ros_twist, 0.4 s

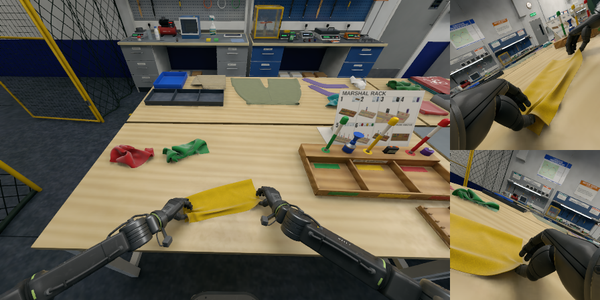R 469 -139 22, 33 33 -88, 94 -2 35, 15, tips 12 26 105, 18 53 105, 3 53 105, -11 53 102, -23 55 92. L 412 142 22, 22 -37 -90, -89 31 -34, 15, tips 13 -26 104, 18 -53 105, 3 -53 105, -10 -53 102, -23 -55 92. Base. Head 0 45. Camera 133 0 636, 71 0 -71, 0 -100 0

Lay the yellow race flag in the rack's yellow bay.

right_twist: {linear: {x: -0.011, y: -0.056, z: 0.017}, angular: {x: 0.02, y: 0.03, z: 0.02}}
right_gripper: {position: 0.024}
right_thumb: {thumb_x: 0.000, thumb_y: -0.012, thumb_z: 0.000}
right_index: {index_x: 0.000, index_y: 0.012, index_z: 0.000}
right_middle: {middle_x: 0.000, middle_y: 0.012, middle_z: 0.000}
right_ring: {ring_x: 0.000, ring_y: 0.012, ring_z: 0.000}
right_little: {little_x: 0.000, little_y: 0.012, little_z: 0.000}
left_twist: {linear: {x: -0.015, y: 0.060, z: 0.015}, angular: {x: 0.02, y: 0.00, z: -0.04}}
left_gripper: {position: 0.024}
left_thumb: {thumb_x: 0.000, thumb_y: 0.012, thumb_z: 0.000}
left_index: {index_x: 0.000, index_y: -0.012, index_z: 0.000}
left_middle: {middle_x: 0.000, middle_y: -0.012, middle_z: 0.000}
left_ring: {ring_x: 0.000, ring_y: -0.012, ring_z: 0.000}
left_little: {little_x: 0.000, little_y: -0.012, little_z: 0.000}
cmd_vel: {linear: {x: 0.000, y: 0.000}, angular: {z: 0.000}}
head: {pan: 0.00, tilt: 0.00}
